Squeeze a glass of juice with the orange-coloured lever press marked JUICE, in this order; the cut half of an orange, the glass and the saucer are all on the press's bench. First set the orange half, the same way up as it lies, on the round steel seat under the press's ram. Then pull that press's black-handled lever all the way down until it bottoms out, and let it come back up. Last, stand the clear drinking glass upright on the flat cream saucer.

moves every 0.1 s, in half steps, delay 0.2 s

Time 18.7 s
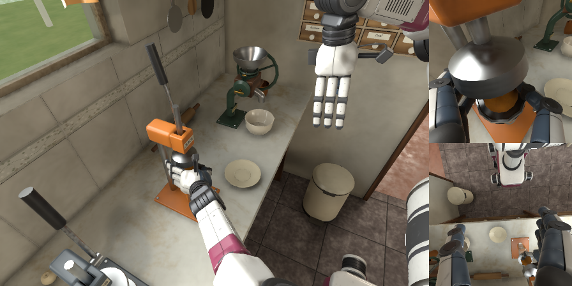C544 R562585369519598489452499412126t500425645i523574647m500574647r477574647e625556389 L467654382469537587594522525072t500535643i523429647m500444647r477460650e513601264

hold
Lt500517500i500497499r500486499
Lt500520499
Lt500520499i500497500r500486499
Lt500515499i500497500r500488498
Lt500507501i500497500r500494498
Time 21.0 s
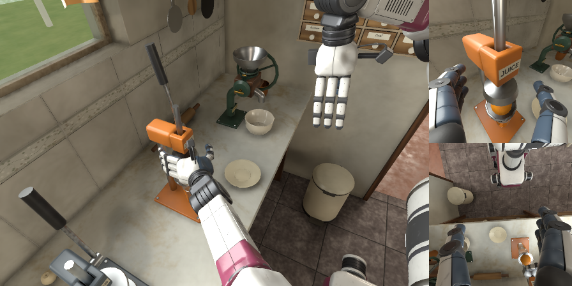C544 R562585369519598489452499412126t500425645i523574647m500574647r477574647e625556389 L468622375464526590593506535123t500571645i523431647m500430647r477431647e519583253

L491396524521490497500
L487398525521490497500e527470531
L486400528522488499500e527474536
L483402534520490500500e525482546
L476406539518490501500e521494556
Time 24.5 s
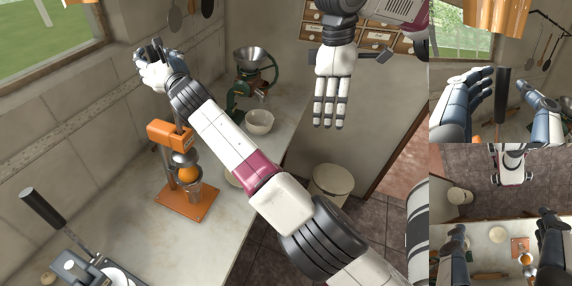C544 R562585369519598489452499412126t500425645i523574647m500574647r477574647e625556389 L453565400450497586586489550035t500534646i523482647m500481647r477482647e531589291

Lt500486500
Lt500498499i500503499m500502499r500502499
Lt500492496i500507497m500507497r500506497
Lt500486493i500511496m500511496r500509496
L504498498i500509497m500509497
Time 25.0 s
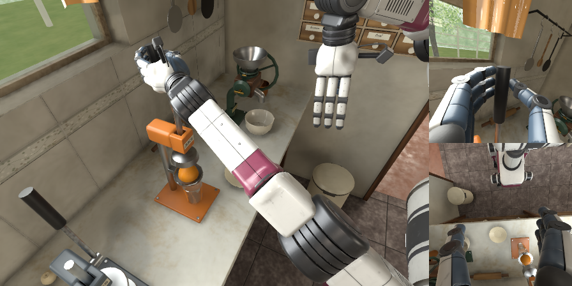C544 R562585369519598489452499412126t500425645i523574647m500574647r477574647e625556389 L453565400450497586586489550022t500524646i523484647m500484647r477485647e531589291

L517496490504500509500t500483493i500510496m500510496r500508497
L537496479511500519500t500481492i500511496m500511496r500509497
L554498469514500527500t500480492
L565500464517500532500e485460419
L567506463517502534500e486478434
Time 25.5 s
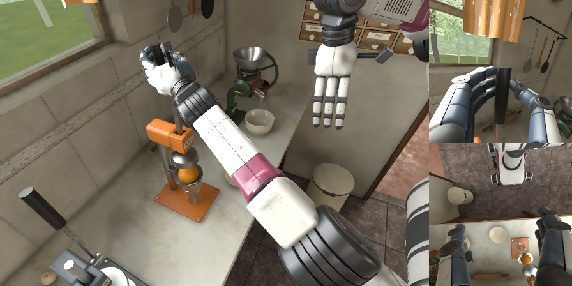C544 R562585369519598489452499412126t500425645i523574647m500574647r477574647e625556389 L458564397450488586587495550020t500524645i523486646m500486646r477487646e529584283

L567510463517502534500
L563516465517502534500
L563522465517502534500
L563526465517502534500
L561532466518500536500
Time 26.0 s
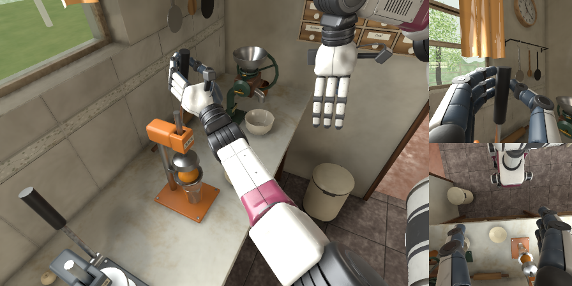C544 R562585370519598489452499412126t500425645i523574647m500574647r477574647e625556389 L475566388458460581585513550020t500523645i523486646m500486646r477486646e526578267

L558536469518500536500
L557540470517502534500
L551544472517502534500
L546544475517500532500
L537538481514500527500
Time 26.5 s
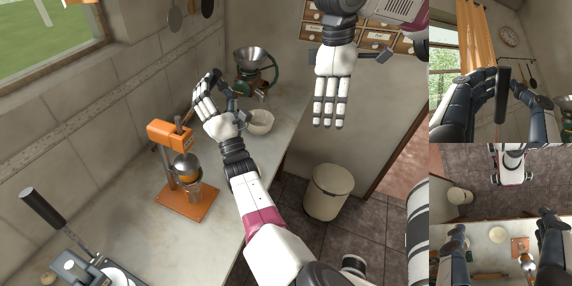C544 R562585369519598489452499412126t500425645i523574647m500574647r477574647e625556389 L493575378476434572578531554020t500523645i523486646m500486646r477486646e520585264

L528532485510500522500
L521526488508500518500
L520526491507500515500
L518526492507500515500
L522530490507500516500
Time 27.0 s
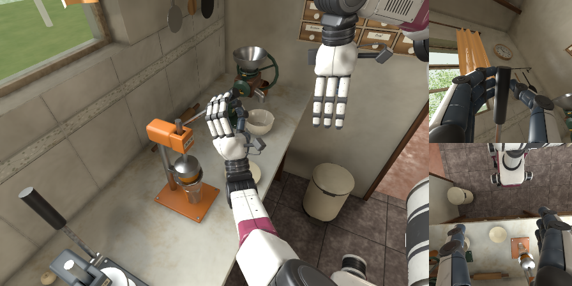C544 R562584370519598489452499412126t500425645i523574647m500574647r477574647e625556389 L500583374489424564571539558020t500523645i523485647m500485647r477486646e518591267

L530546484509502520500t500483493i500515494m500515494r500512495
L529550487513500525500
L529558487516500530500t500484493i500513495m500513494
L527566488517500532500
L524564489516500530500
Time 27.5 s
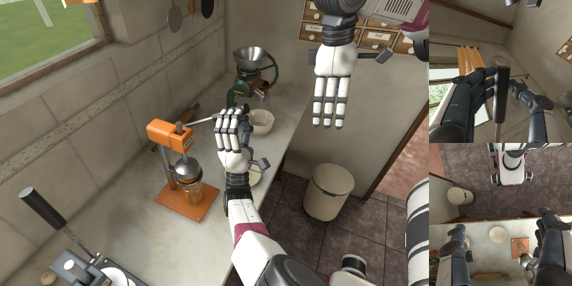C544 R562585369519598489452499412126t500425645i523574647m500574647r477574647e625556389 L506594370506417556563546563020t500522644i523485646m500484647r477485647e516599272

L519558494514500527500
L514542496511500519500t500482493
L508528499506500513500e495534509
L506518499504500509500e494528501
L504516500503498507500e494526501
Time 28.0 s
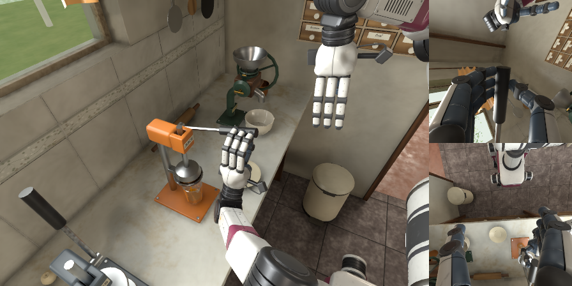C544 R562585369519598489452499412126t500425645i523574647m500574647r477574647e625556389 L511607368524414546553551568020t500523644i523485646m500485646r477486647e516610279

L505516502503498507500e496524500
L504514500503500507500e496524500
L504516500502500505500e496524502
L504518500502500505500e498522501
L504516500e498516501
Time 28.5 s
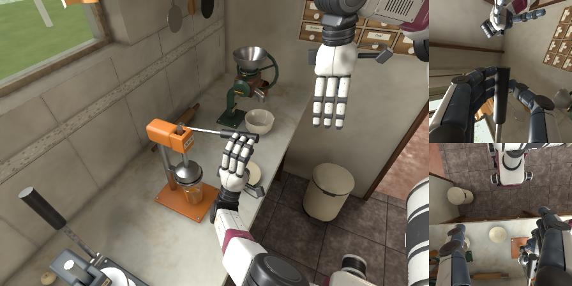C544 R562585369519598489452499412126t500425645i523574647m500574647r477574647e625556389 L511610368529414543549552570020t500522644i523485647m500484646r477485647e514617279

hold
Lt500484494i500514494m500515494r500514494
Lt500487495i500513495m500516494r500516493
Lt500491497i500511496r500517493
Lt500497499i500507497m500511496r500516493
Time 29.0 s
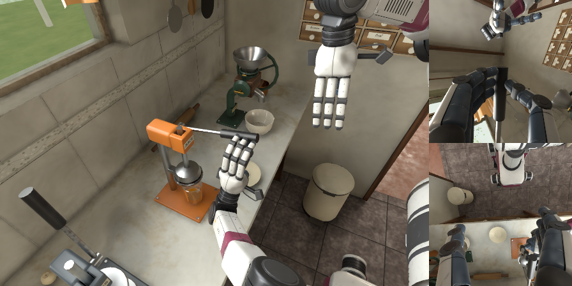C544 R562585369519598489452500412126t500425645i523574647m500574647r477574647e625556389 L511612367531414541548552571012t500515642i523488645m500485646r477483647e514619279

L506504513t500502501i500503499m500508497r500513494
L508506512t500506503i500501500m500505498r500510496
L508510514t500509503i500498501m500503499r500508497
L508510514i500497502m500502500r500507498
L508510512t500504501i500499501m500502500r500504499
Li500501500r500506498
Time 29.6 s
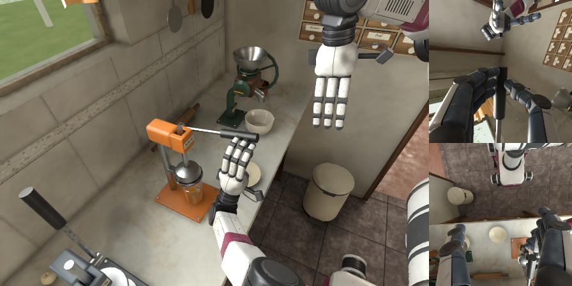C544 R562584369519598489452500412126t500425645i523574647m500574647r477574647e625556389 L512613367530414541548551571016t500519643i523488646m500485646r477482647e514620280

L501498502500500500500
hold
hold
Lt500498500i500502500m500505499r500508499
hold
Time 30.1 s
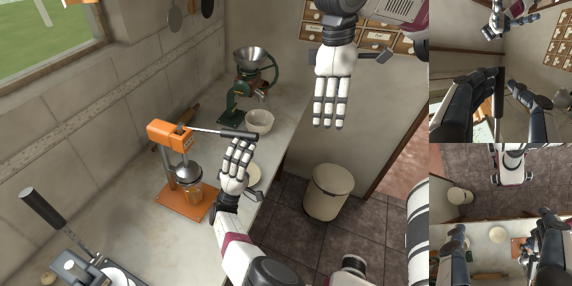C544 R562584369519598489452499412126t500425645i523574647m500574647r477574647e625556389 L512613367530414541547551572019t500521644i523487646m500484647r477481647e514620280

hold
Lr500507498
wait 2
L499510503494500492500t500501500i500499500m500503499
L495522498490498483500t500510502i500488502m500492501r500496500
L487534495486496473500t500528503i500469503m500475502r500476501
L481538493483494468500t500535501i500462502m500458501r500465502
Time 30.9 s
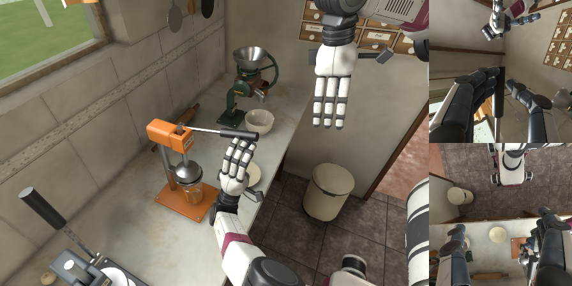C544 R562584369519598489452499412126t500425645i523574647m500574647r477574647e625556389 L512614366529414542548551572015t500519644i523489646m500486647r477482648e514620279

L480544494481494467500t500531500i500463499r500464499
L480546496483494466500t500522498i500477497m500477497
L479548496483494466500i500487497m500489497r500487497
L479550496483494466500
L477550497483494466500
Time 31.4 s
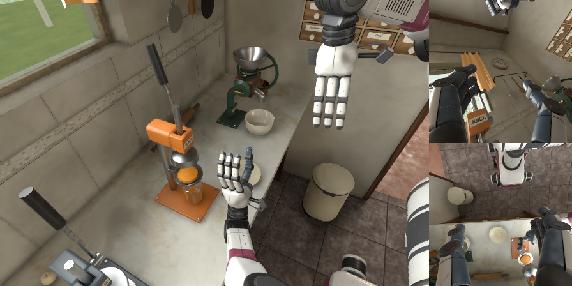C544 R563584369519598489452499412126t500425645i523574647m500574647r477574647e625556389 L506626365500417556560545567094t500556646i523444648m500445647r477445648e511623271

L478550499483494466500m500499500
L477550497483494466500
L479552496483494466500
L479552496483494466500
L479552496483494466500
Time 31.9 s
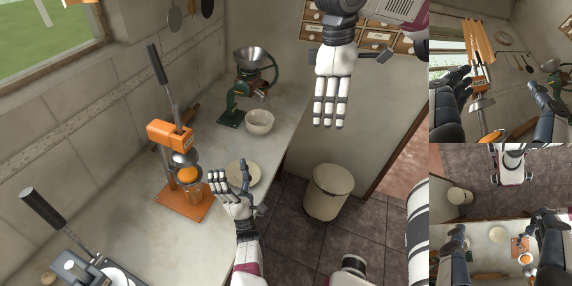C544 R562584369519598489452499412126t500425645i523574647m500574647r477574647e625556389 L500639365473431567569535564101t500560645i523441646m500441646r477441646e509627266

L480552494483494466500
L480554494483494466500
L480554496483494466500
L480554496483494466500
L480554494483492466500
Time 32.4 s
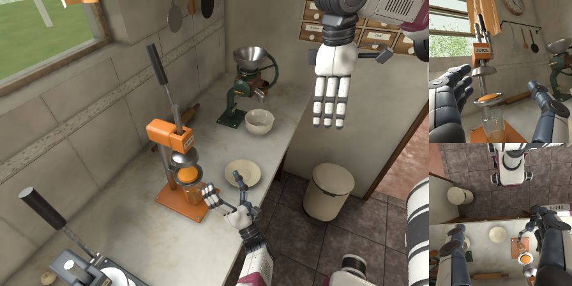C544 R562584369519598489452499412126t500425645i523574647m500574647r477574647e625556389 L494654364451454574574523563102t500560645i523441646m500441646r477441646e508629262

L480554494483492466500
L480554496483494466500
L479556498483494466500
L478556499483492466500
L477552502483492468500
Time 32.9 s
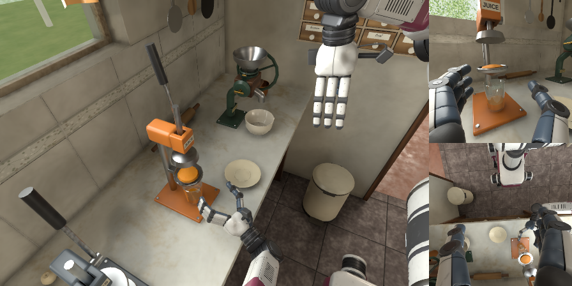C544 R562585369519598489452499412126t500425645i523574647m500574647r477574647e625556389 L488669363437483576576510565102t500560645i523441646m500441646r477441646e507629259

L479542507486494473500
L483530512489498481500
L491518509493498490500
hold
hold
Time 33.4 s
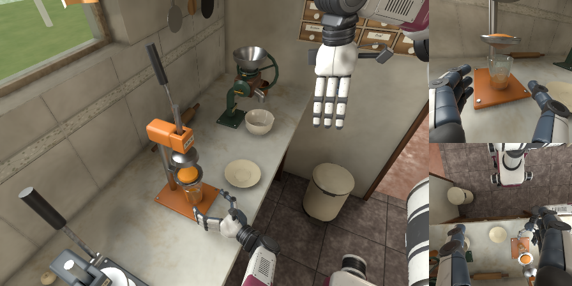C544 R562585369519598489452499412126t500425645i523574647m500574647r477574647e625556389 L483681364432507573574500568102t500560645i523441646m500441646r477441646e507629260

hold
L481504517
L464508536
L456512548500502500500
L458512548
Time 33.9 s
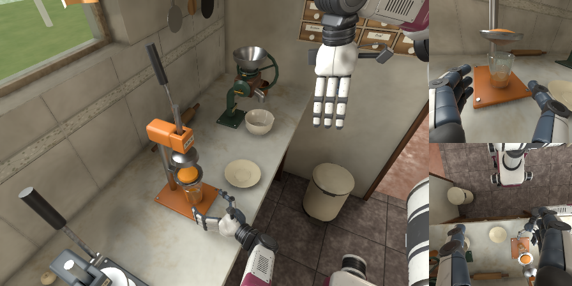C544 R563584369519598489452499412126t500425645i523574647m500574647r477574647e625556389 L482681365432507573573500568102t500560645i523441646m500441646r477441646e508629261

L464508541
L471504533
L475504527
L478504523
L487502515
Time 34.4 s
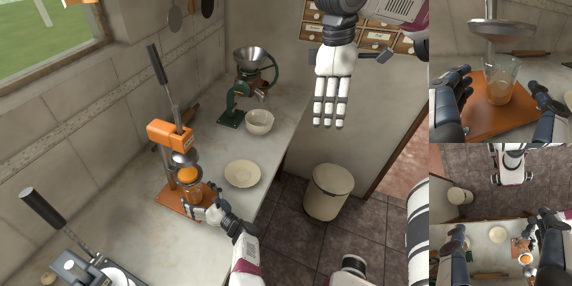C544 R562584369519598489452500412126t500425645i523574647m500574647r477574647e625556389 L471683377433507573574500568102t500560645i523441646m500441646r477441646e510633269

hold
hold
Lt500495500i500505500m500505500r500505500
Lt500487500i500513500m500513500r500513500
Li500513500m500513500r500513500
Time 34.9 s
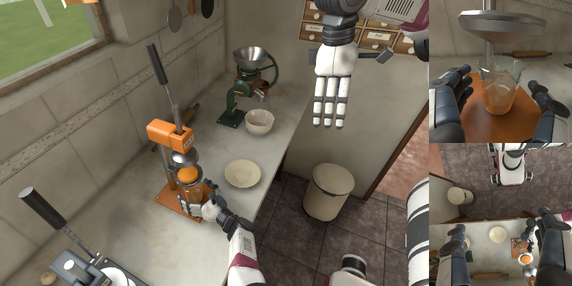C544 R562584369519598489452499412126t500425645i523574647m500574647r477574647e625556389 L469684380433507573574500568100t500560645i523441646m500442646r477442646e511634272

Li500513500m500513500r500513500
Lt500495500i500513500m500513500r500513500
Lt500496500i500512500m500512500r500512500
Lt500494500i500500501m500505500r500505500
Lt500492500i500496500m500505500r500505500
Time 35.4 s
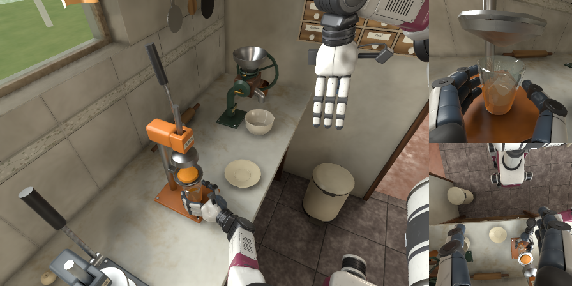C544 R562585369519598489452499412126t500425645i523574647m500574647r477574647e625556389 L468684380433507573574500568069t500548645i523461646m500462646r477462646e511634272

Lt500490500i500495500
Lt500494500i500508499m500505500r500505500
Lt500487499i500514499m500510499r500508499
Lt500480497i500517498m500515498r500512498
L500498500i500513499
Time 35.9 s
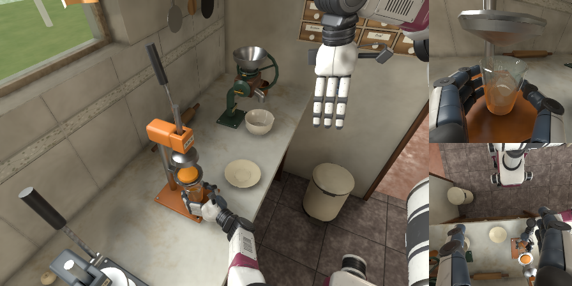C544 R562585369519598489452499412126t500425645i523574647m500574647r477574647e625556389 L468684380433507573574500568061t500543645i523462646m500464647r477466647e511634272

L505492502t500476495i500515498m500516497r500513498
L512484503i500514498
L527482506500502500500
L540488510
L554492517500504500500e504500509
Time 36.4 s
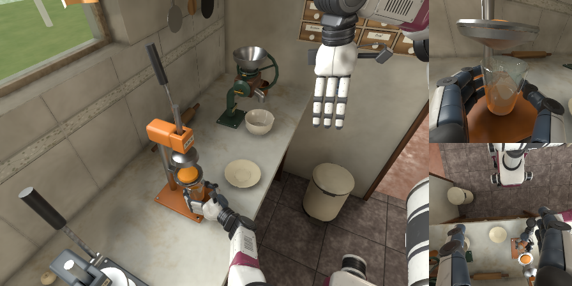C544 R562584369519598489452499412126t500425645i523574647m500574647r477574647e625556389 L471682380433508574574500567059t500543645i523463647m500466647r477468647e511632272

L567492527500506500500
L577492535500508500500t500477496m500515497r500512498
L580490541500510500500
L578490546500510500500
L574490552500512500500
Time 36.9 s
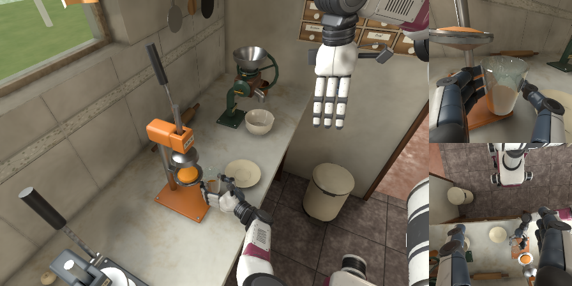C544 R562584369519598489452499412126t500425645i523574647m500574647r477574647e625556389 L487680387436508577577501564059t500543645i523464647m500466647r477468647e512631276

L574492557500512500500
L571494556500512500500
L568500548500510500500
L560506541500510500500
L546512530
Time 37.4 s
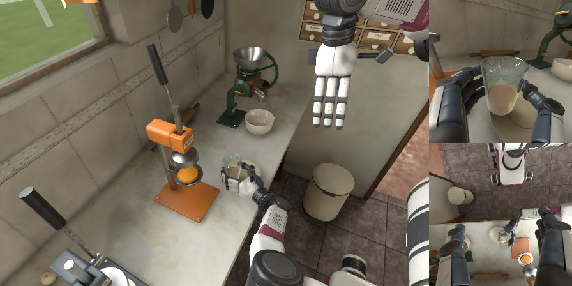C544 R562585369519598489452499412126t500425645i523574647m500574647r477574647e625556389 L506678400445508583583501556059t500543645i523464647m500466647r477468647e518631287

L532514518502504499500
L517510508
hold
hold
L500508500
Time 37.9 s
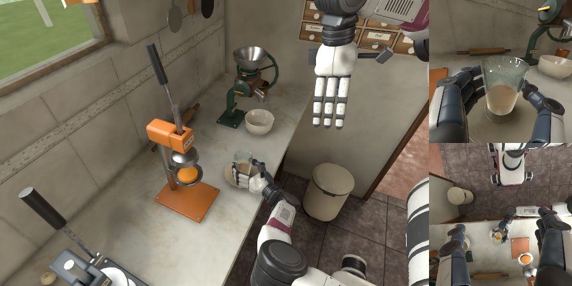C544 R562585369519598489452499412126t500425645i523574647m500574647r477574647e625556389 L515681406448507585585500552059t500543645i523464647m500466647r477468647e522634293

L500518500
L500520500
L499516498
L499512498
L500510500
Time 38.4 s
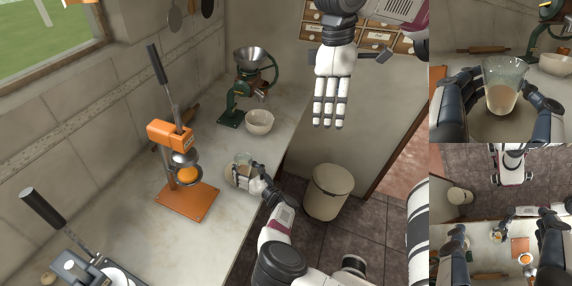C544 R562585369519598489452499412126t500425645i523574647m500574647r477574647e625556389 L515684406448508585585500552059t500543645i523464647m500466647r477468647e523637294

hold
L500502500
hold
hold
Lt500489499i500507499m500507499r500506499
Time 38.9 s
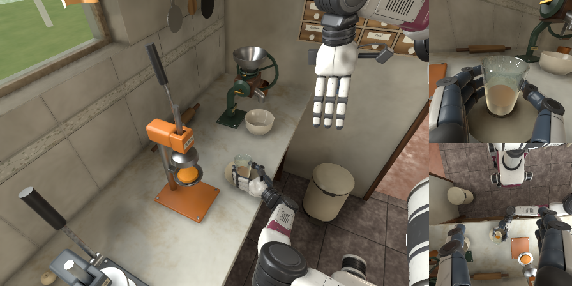C544 R562585369519598489452499412126t500425645i523574647m500574647r477574647e625556389 L515685406448507585585500552059t500543645i523464647m500466647r477468647e523638294

Lt500499500i500501500m500501500r500501500
L500502500t500501500i500498500m500498500r500498500
Lt500502500i500497500m500497500r500497500
Lt500503500i500496500m500496500r500496500
Lt500508500i500491500m500489500r500488500
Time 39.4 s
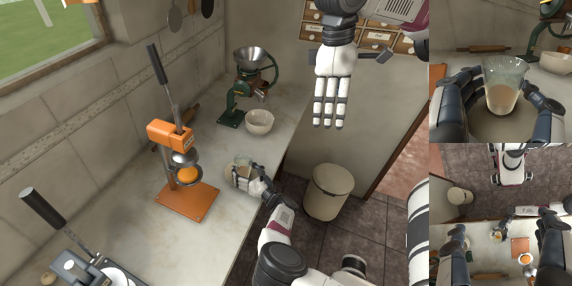C544 R562585369519598489452499412126t500425645i523574647m500574647r477574647e625556389 L515686406448507585585500552064t500545645i523462647m500464647r477466647e523638294

Lt500516500i500484500m500482500r500480500
Lt500520500i500481500m500478500r500478500
L500500500t500511500i500484500r500482500
Lt500506499r500490499
hold
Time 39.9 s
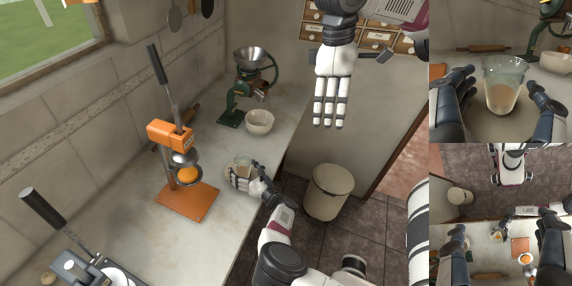C544 R562584369519598489452499412126t500425645i523574647m500574647r477574647e625556389 L515686406448507585585500552099t500561645i523444647m500444647r477445647e523638294

Lt500501500
hold
hold
L507498490
L516494473
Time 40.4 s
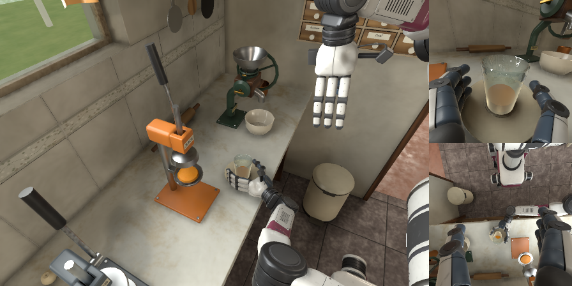C544 R562585369519598489452499412126t500425645i523574647m500574647r477574647e625556389 L515686406448507585585500552107t500563645i523438647m500439647r477438646e523638294

L527486453
L536476440
L540466434
L541458435
L535458442
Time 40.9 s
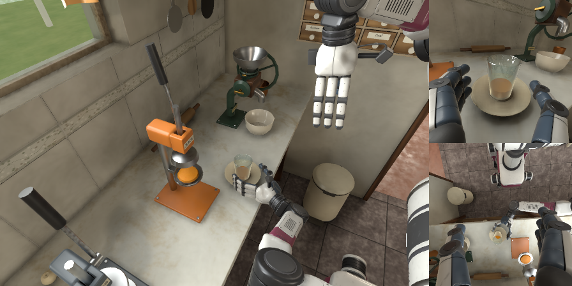C544 R562585369519598489452499412126t500425645i523574647m500574647r477574647e625556389 L523681394448508585585500552107t500564645i523438647m500439647r477438646e518633287

L529462456
L518474472
L508488488
hold
hold
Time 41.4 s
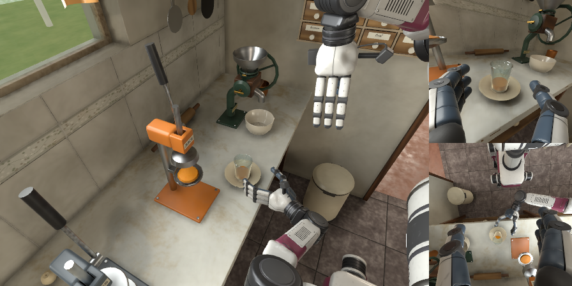C544 R562585369519598489452499412126t500425645i523574647m500574647r477574647e625556389 L529673384448508585585500552107t500564645i523438647m500439647r477438646e515627283

hold
hold
hold
L500500500498500501500
hold
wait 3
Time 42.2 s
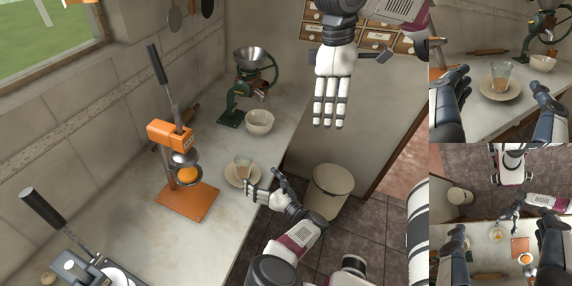C544 R562585369519598489452499412126t500425645i523574647m500574647r477574647e625556389 L529673384448508585585501552107t500564645i523438647m500439647r477438646e515627283

hold
hold
hold
hold
hold
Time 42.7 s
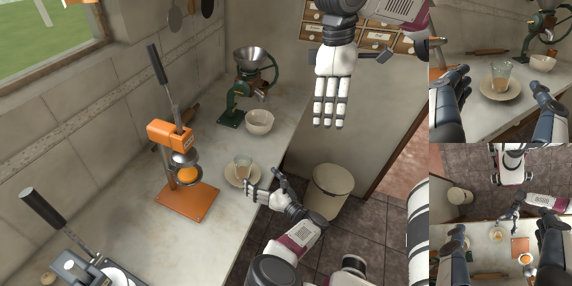C544 R562585369519598489452499412126t500425645i523574647m500574647r477574647e625556389 L529673384448508585585501552107t500564645i523438647m500439647r477438646e515627283

hold
hold
hold
hold
hold
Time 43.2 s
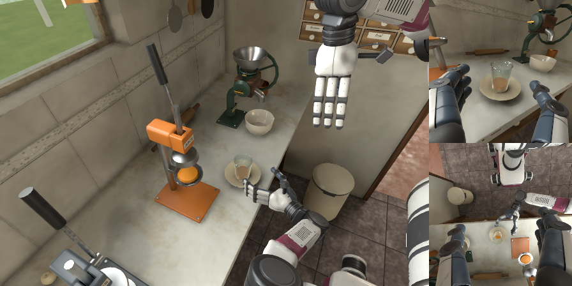C544 R562585369519598489452499412126t500425645i523574647m500574647r477574647e625556389 L529673384448508585585501552107t500564645i523438647m500439647r477438646e515627283

done
